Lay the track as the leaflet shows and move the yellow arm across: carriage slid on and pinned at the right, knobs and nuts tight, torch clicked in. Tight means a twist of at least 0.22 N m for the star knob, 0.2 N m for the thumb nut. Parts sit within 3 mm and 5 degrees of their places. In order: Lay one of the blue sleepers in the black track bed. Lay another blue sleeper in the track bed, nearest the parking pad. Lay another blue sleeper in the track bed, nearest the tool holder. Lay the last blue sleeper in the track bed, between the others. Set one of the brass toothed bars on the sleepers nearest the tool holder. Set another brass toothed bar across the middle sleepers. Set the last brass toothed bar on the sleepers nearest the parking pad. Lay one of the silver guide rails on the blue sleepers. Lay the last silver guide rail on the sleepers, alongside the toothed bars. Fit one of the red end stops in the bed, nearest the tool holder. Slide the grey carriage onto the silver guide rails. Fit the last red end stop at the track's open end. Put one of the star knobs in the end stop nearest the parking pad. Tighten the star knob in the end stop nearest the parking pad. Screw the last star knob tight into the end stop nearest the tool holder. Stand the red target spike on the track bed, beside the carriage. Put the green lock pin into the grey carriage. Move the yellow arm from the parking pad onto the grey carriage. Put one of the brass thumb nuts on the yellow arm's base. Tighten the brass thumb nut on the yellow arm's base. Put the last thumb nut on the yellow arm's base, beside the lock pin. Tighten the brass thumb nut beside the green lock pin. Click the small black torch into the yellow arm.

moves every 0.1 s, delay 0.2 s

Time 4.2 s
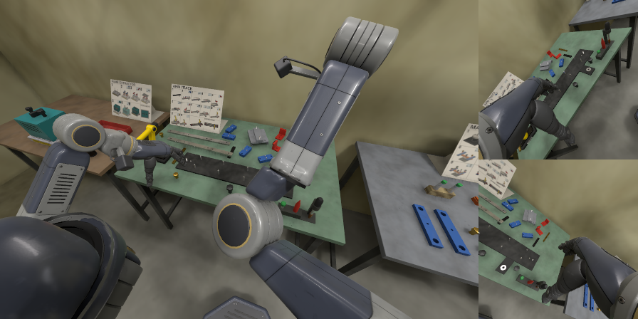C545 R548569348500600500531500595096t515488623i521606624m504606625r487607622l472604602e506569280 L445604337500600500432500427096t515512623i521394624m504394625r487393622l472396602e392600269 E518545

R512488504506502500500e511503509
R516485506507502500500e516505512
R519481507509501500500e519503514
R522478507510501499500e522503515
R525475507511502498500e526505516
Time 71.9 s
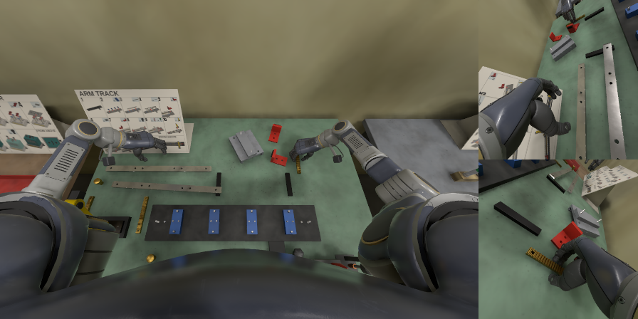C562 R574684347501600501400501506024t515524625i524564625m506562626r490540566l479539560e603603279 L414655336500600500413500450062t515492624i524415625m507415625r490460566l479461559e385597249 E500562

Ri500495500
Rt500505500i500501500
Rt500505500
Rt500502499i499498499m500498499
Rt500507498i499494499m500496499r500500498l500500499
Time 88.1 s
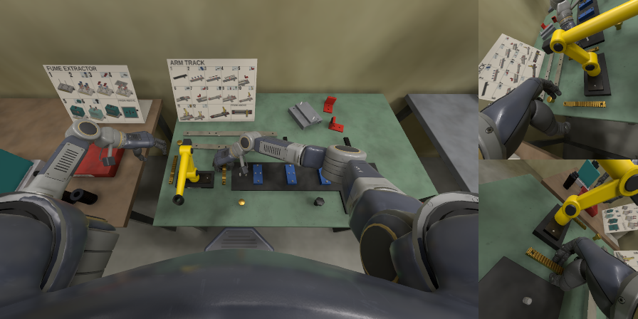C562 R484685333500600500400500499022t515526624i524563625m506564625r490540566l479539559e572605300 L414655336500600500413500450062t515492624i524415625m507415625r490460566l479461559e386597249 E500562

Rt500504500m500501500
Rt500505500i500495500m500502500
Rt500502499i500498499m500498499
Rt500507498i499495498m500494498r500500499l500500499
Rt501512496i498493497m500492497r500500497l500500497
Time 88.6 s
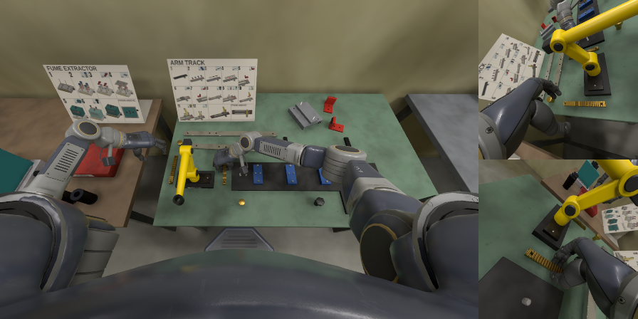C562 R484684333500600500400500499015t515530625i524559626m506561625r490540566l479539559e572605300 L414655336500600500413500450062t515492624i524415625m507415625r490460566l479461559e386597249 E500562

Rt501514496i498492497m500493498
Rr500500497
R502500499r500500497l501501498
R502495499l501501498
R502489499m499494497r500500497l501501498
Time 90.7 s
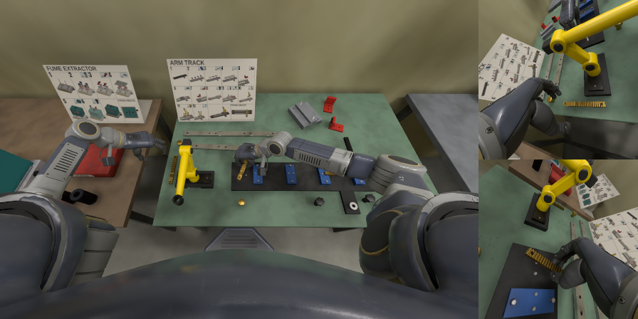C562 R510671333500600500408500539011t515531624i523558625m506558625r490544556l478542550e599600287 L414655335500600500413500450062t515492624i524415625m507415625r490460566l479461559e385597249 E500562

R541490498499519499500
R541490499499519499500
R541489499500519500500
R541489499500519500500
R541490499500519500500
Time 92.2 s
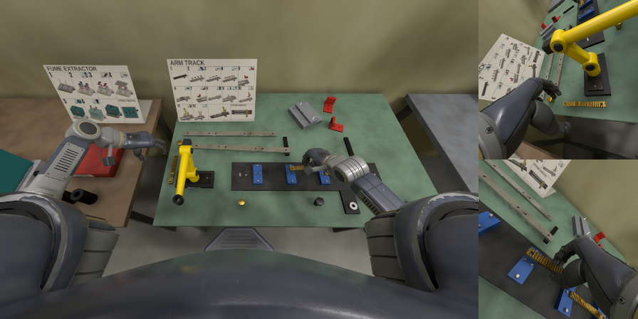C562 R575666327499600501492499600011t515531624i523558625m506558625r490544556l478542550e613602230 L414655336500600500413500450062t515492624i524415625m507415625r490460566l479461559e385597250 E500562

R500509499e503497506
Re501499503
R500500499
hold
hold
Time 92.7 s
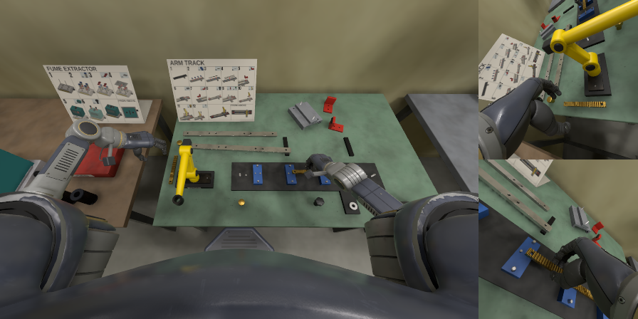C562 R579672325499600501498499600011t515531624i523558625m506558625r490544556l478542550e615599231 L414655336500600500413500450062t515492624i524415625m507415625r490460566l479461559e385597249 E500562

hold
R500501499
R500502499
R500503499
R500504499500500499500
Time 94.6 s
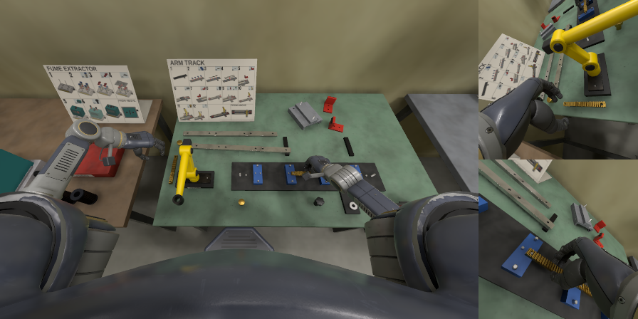C562 R579676325500600500498500600014t515530624i524559625m506558625r490544556l478542550e613601231 L414655336500600500413500450041t515482625i524426626m507426625r490460566l479461559e385597250 E500562

Rt500493500i500510500m500510500r500498504l500498504 Lt500492499i500507499m499507499r500500499l500500499
Rt500496500r500499503l500499503 Lt500500501i500501500m500501500r500500501l500500501
Rr500498506l501498506 Lt500493499i500502500m500503500
Rr500499503l501499503 Lt500501500i500499500m500499500
R501498499m500501500r500497504l500500502 L501500499500501500500
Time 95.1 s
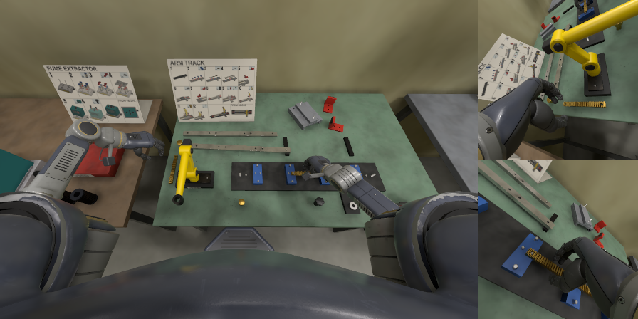C562 R579676325500600500498500600030t515524624i523569625m506569625r490542559l478540553e613602231 L414655336500600500413500450034t515478624i524429625m506428625r490460565l479461559e385597250 E500562

R501488500r500498503l500500502 L505506500500508500500i500499500m500499500
R502478502500499500500r500499503 L510512502500515500500
R509473513500497500500 L511515503500517500500
R517470524500495500500r500501502l500500502 L511516503500518500500
R521469530500494500500 L512516503500518500500
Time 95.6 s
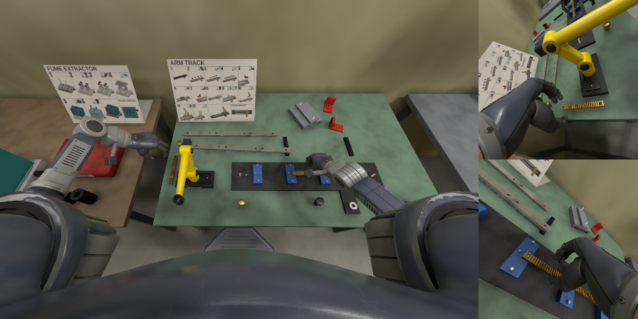C562 R580670327500600500497500600031t515523624i523570625m506570625r490539564l478539558e615599232 L417659337500600500407500464036t515478624i524428625m506428625r490460566l479461560e386598254 E500562

R523470531500494500500 L512516503500517500500
R527472528500493500500l501500501 L510518502501516500500e507500524
R531476520500492500500 L509521501501515500500
R535488501500493500500 L505522500500509501500
R537501482500494500500 L502520499
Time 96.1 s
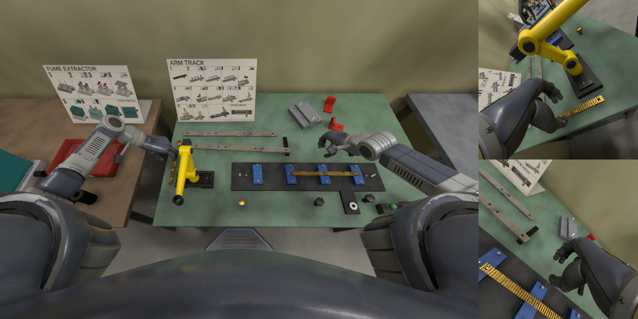C562 R593654342501600500484500599031t515524624i523570625m506570625r490540566l479539560e626577248 L423669338500600500400500496036t515478624i524428625m506428625r490460566l479461560e390599266 E500562

R532506476501495501500 L500512498
R522506480501496501500
R511504489500497500500
R503501497
L499501501
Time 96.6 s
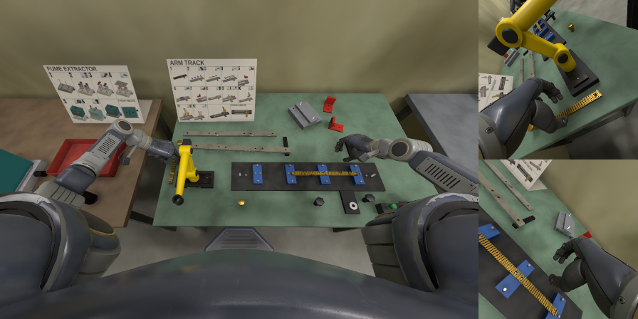C562 R609655335500600501475499597031t515524624i523570625m506570625r490540566l479539560e628570241 L424676339500600500400500501036t515478624i524428625m506428625r490460566l479461560e393601271 E500562

hold
hold
hold
hold
hold
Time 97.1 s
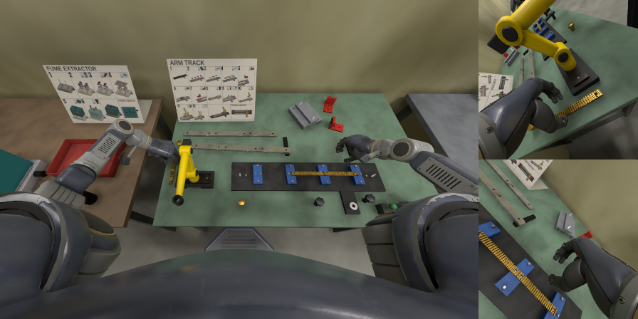C562 R609655335500600500474500597031t515524624i523570625m506570625r490540566l479539560e628571240 L424676339500600500400500501036t515478624i524428625m506428625r490460566l479461560e393601271 E500562

L499508499
L499517498
L500520498
L500518499
L500511499
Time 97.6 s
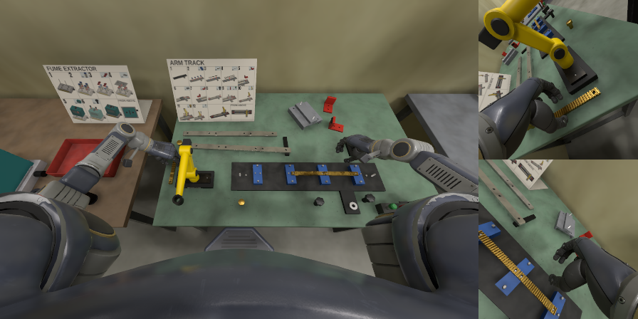C562 R609655335500600500474500597031t515524624i523570625m506570625r490540566l479539560e628571240 L424681338500600500400500501036t515478624i524428625m506428625r490460566l479461560e395602271 E500562

hold
hold
hold
Lt500496500i500503500m500503500
Li500504500m500504500
hold
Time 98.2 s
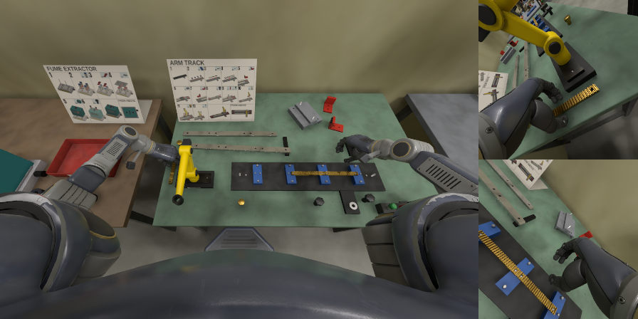C562 R609655335500600500474500597031t515524624i523570625m506570625r490540566l479539560e627571241 L423685339500600500400500501036t515478624i524428625m506428625r490460566l479461560e397604273 E500562

Lt500496500i500504500m500504500
Lt500496500i500504500m500504500
Lt500496500m500504500
Lt500495500i500504500m500504500
Lt500495500i500504500m500504500
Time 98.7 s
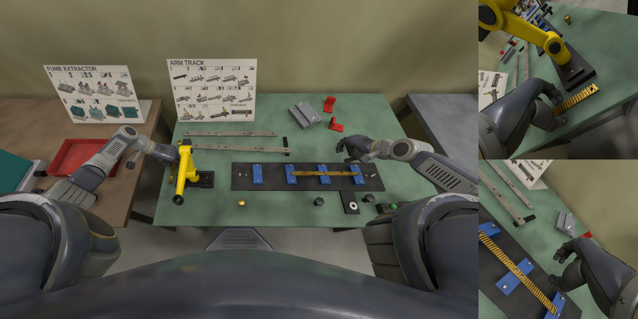C562 R609655335500600500474500597031t515524624i523570625m506570625r490540566l479539560e627571241 L423685339499600500400499501029t515477624i524432625m506433625r490460566l479461560e397604273 E500562

Lt500494500m500504501
Lt500493499i500504500m500504500
Lt500493499i500504500m500505500
Lt500493500m500500499
L499501499500500499500i500504500m500499500
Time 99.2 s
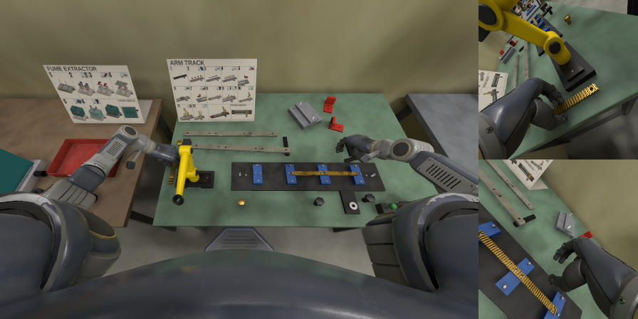C562 R609655335500600500474500597031t515524624i523570625m506570625r490540566l479539560e628571241 L423684339499600500400499501021t515474625i524438625m506439626r490460566l479461560e397604273 E500562

Lt499500500i500504500
R499499499 L500502498t500495498i499502499m500504499
Lt500490497i499505498m500506498r500500497l500500498
Lt501484495i499506497m499508497l501500497
Li499506498r500500497
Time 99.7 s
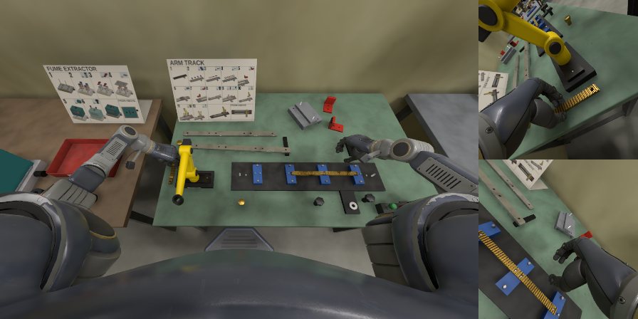C562 R609655335500600500474500597031t515524624i523570625m506570625r490540566l479539560e627571241 L423684339500600500400500501014t515470625i524442626m506440625r490460566l479461560e397604273 E500562

L500501499i499506498r500500497l501499497
L500496499m500506498r500500497e497496501
L500490499l500500498
L500483499t502486496r500500497l500500498
L501480499
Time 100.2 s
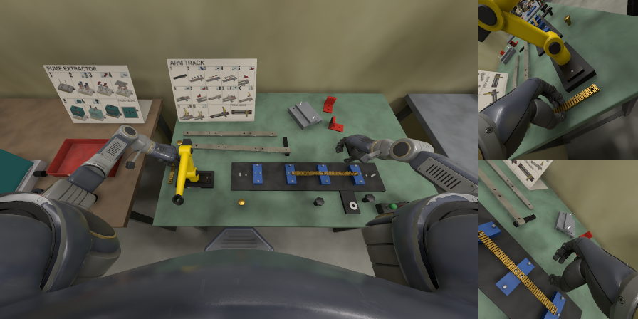C562 R609655335500600500474500597031t515524624i523570625m506570625r490540566l479539560e628571240 L423684338500600500400500501012t515468624i524442625m506442625r490460561l479460555e396603273 E500562

L500485499
Li498507498r500499498l500499498
hold
hold
L491490499500498500500r499499499l500499499
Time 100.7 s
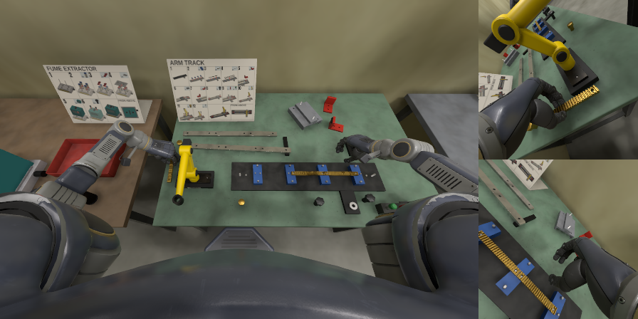C562 R609655335500600500474500597031t515524624i523570625m506570625r490540566l479539560e628571240 L424677339500600500400500501012t515468624i524441625m506442625r490460558l479460553e394601271 E500562

L483478499500494500500
L479466499500491499500e485487487
L479457498499489499500t501486496r500498499e483483485
L485451498499488500500e484482484
L492448499499488500500e486482485
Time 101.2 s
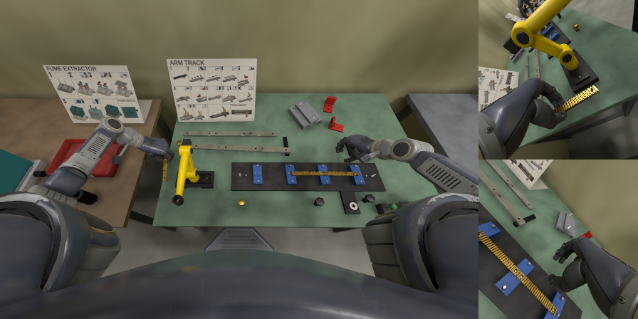C562 R609655335500600500474500597031t515524624i523570625m506570625r490540566l479539560e628571240 L418669339501600500400501493012t516468624i523441626m506442625r490458557l478458551e390598267 E500562

L496447500499488499500e487482487
L499446500499487499500e488482488
L506448498499486499500e490483488
L514452497500485499500e491484488
L528462496500485499500
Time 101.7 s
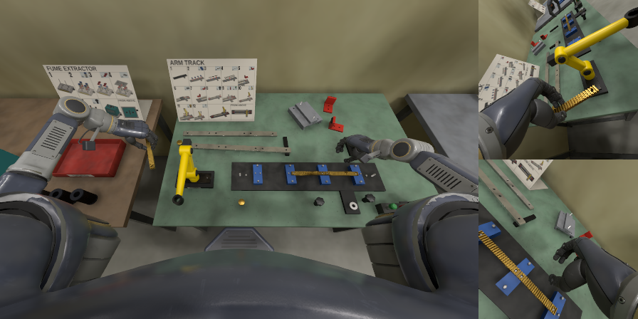C562 R609655335500600500474500597031t515524624i523570625m506570625r490540566l479539560e628571240 L413644339501600499404501472012t516468624i523441626m506442625r490457556l478458551e382588259 E500562

L541473494499484499500
L549485494499485499500e499497499
L552494494499487499500e500498504
L553498493500488499500e502500510
L553500493500488499500e503501516
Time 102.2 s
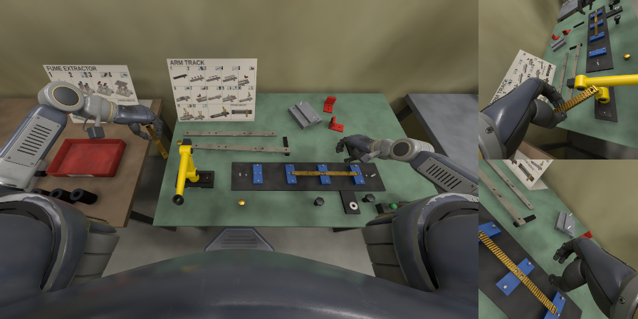C562 R609655335500600500474500597031t515524624i523570625m506570625r490540566l479539560e628571240 L430623337503600499417501444012t515468624i523441626m506442625r490457556l478458551e379583254 E500562

L552502493500487499500e505503522
L551504493500487499500t500487496e509506528
L551507493500487498500e514511532
L551510494500487498500
L550514494500487499500
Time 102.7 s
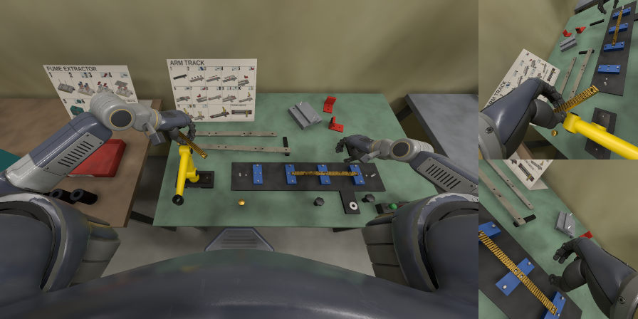C562 R609655335500600500474500597031t515524624i523570625m506570625r490540566l479539560e628571240 L459624333503600499433502426012t515468624i523441626m506442625r490457556l478458551e381584264 E500562

L548518493500487499500
L547521493500488499500
L545524494500488499500
L544526494500487499500e544527520
L543527494501487499500e545524516
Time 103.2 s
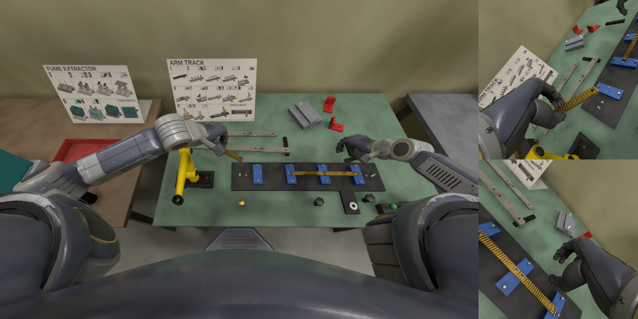C562 R609655335500600500474500597031t515524624i523570625m506570625r490540566l479539560e627571240 L487633330506600499452502412012t515468624i523441626m506442625r490457556l478458551e398598282 E500562

L542528494501488499500e547523512
L542529495500488499500e548520509
L542529495500488499500e548516507
L541528494501488499500e549512506
L541528494501488499500e549508505
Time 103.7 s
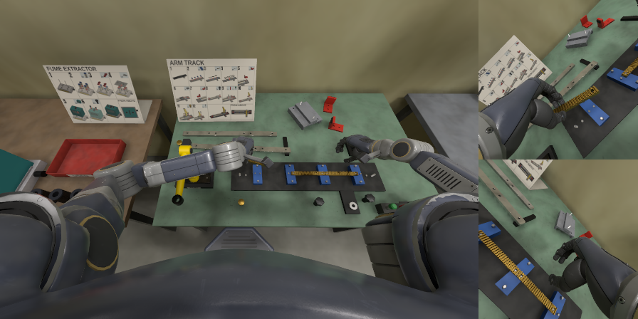C562 R609655335500600500474500597031t515524624i523570625m506570625r490540566l479539560e627571240 L509647328507600501472503404012t515468624i523441626m506442625r490457556l478458551e423611291 E500562

L540527495501489499500e548504504
L531525496501491499500e539502501
L520523497500494499500e527501499
L509519499500497499500e514501498
L502514500e505502498
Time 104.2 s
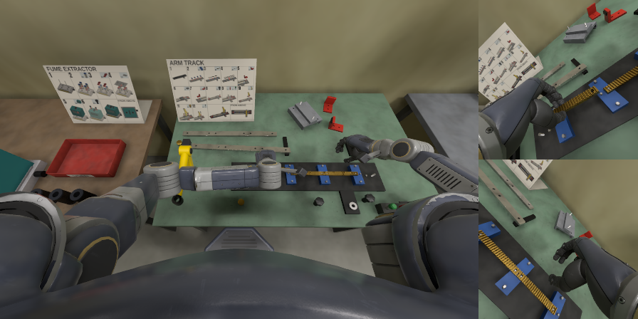C562 R609655335500600500474500597031t515524624i523570625m506570625r490540566l479539560e627571240 L533665325507600503494503400012t515468624i523441626m506442625r490457556l478458551e448615293 E500562

L499508500e501501499
hold
hold
hold
hold
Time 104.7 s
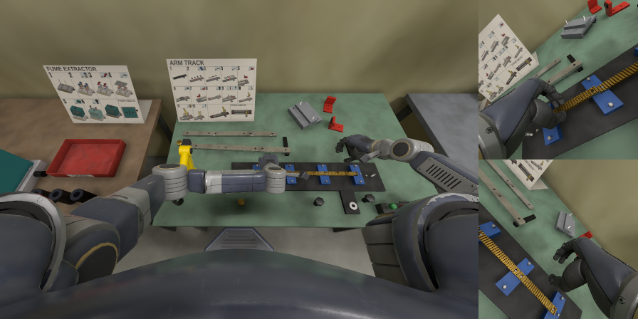C562 R609655335500600500474500597031t515524624i523570625m506570625r490540566l479539560e627571240 L536672325507600503497503400012t515468624i523441626m506442625r490457556l478458551e452616292 E500562

hold
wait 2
L498499499
hold
L498498499
hold
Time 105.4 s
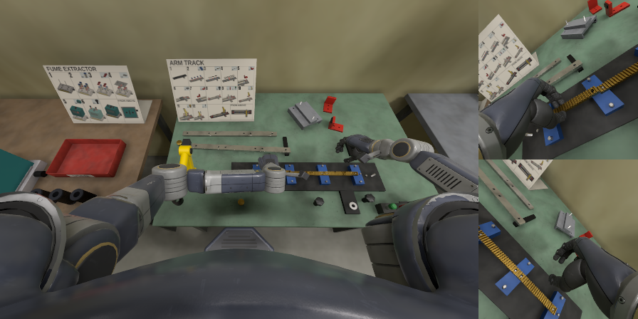C562 R609655335500600500474500597031t515524624i523570625m506570625r490540566l479539560e627571240 L536672325507600503497503400012t515468624i523441626m506442625r490457556l478458551e452616292 E500562

L499499499
hold
L499500499501500498500
L499501499502500497500
L499502498502500497500
L499503499
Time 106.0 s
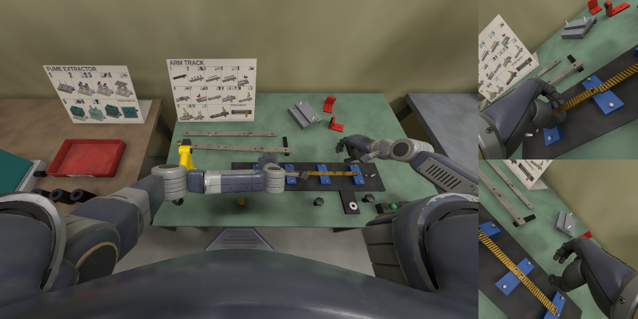C562 R609655335500600500474500597031t515524624i523570625m506570625r490540566l479539560e627571240 L536672325508600504497504400012t515468624i523441626m506442625r490457556l478458551e451616291 E500562

L499505499500499499500
L499506499
L499505499500500499500
L499502499
hold
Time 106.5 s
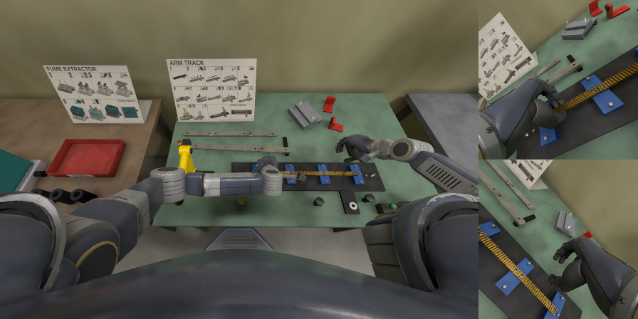C562 R609655335500600500474500597031t515524624i523570625m506570625r490540566l479539560e627571240 L536675325511599505498505400012t515468624i523441626m506442625r490457556l478458551e451617290 E500562

L499499499
hold
hold
Rt500492500i500508500m500508500 L499500499t500494498i500504498m500504498
Lt501500500i500501500m500501500
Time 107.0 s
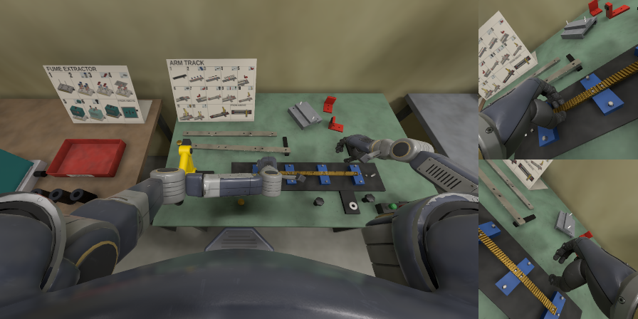C562 R609655335500600500474500597031t515524624i523570625m506570625r490540566l479539560e627571240 L536676325512599505498505400012t515468624i523442626m506442625r490457556l478458551e451618289 E500562

Ri500507500 Lt500501500i500498500m500498500
Lt500502500i500497500m500497500
Lt500503500i500496500m500496500
Lt500508500i500491500m500491500r500501502l500501501
Lt500507500i500491500m500491500r500500504l500500503
